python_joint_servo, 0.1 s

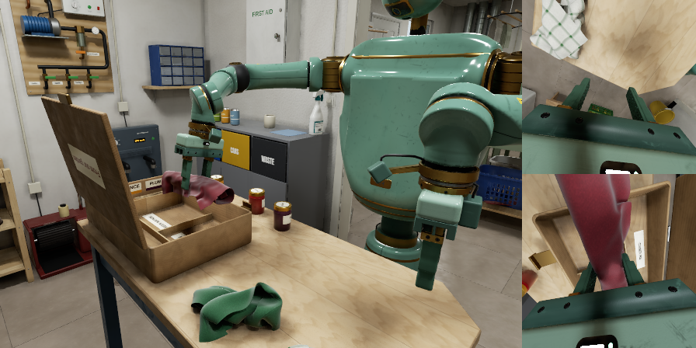R joints 92 48 -97 90 104 -86 -21, 553 -284 164, 21 0 -98, 98 0 21, 43. L joints 85 46 -85 91 118 -107 3, 509 265 173, 0 -1 -100, -97 -25 0, 66. Torso joints 389. Base. Camera 973 405 438, -65 -70 -30, -73 68 1
right.servo_j([1.607, 0.836, -1.697, 1.571, 1.823, -1.495, -0.364])
right.gripper.move(0.043)
left.servo_j([1.489, 0.809, -1.482, 1.589, 2.056, -1.864, 0.053])
left.gripper.move(0.066)
torso.move(0.389)
base.move(0.000, 0.000, 0.000)

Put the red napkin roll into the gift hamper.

right.servo_j([1.588, 0.878, -1.667, 1.499, 1.813, -1.467, -0.488])
right.gripper.move(0.036)
